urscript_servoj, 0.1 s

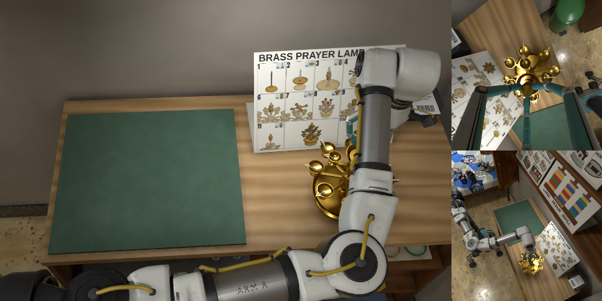R joints 83 87 -64 76 87 -100 -134, 433 -753 265, 12 1 -99, -55 84 -5, 24, tips 0 -19 199, 16 9 199, -15 9 198. Torso joints 367. Base. Camera -172 -360 1183, 55 -6 -83, -7 -100 3
servoj([1.4503, 1.5144, -1.1170, 1.3275, 1.5195, -1.7442, -2.3458])
rq_move(220)
set_thumb([0.000, -0.019, 0.199])
set_index([0.016, 0.009, 0.199])
set_middle([-0.015, 0.009, 0.198])
set_torso([0.367])
set_base([0.000, 0.000, 0.0000])

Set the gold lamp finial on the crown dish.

servoj([1.4497, 1.5135, -1.1172, 1.3262, 1.5163, -1.7417, -2.3473])
rq_move(242)
set_thumb([0.000, -0.003, 0.194])
set_index([-0.002, -0.005, 0.191])
set_middle([0.003, -0.005, 0.190])
set_base([0.000, 0.000, 0.0001])
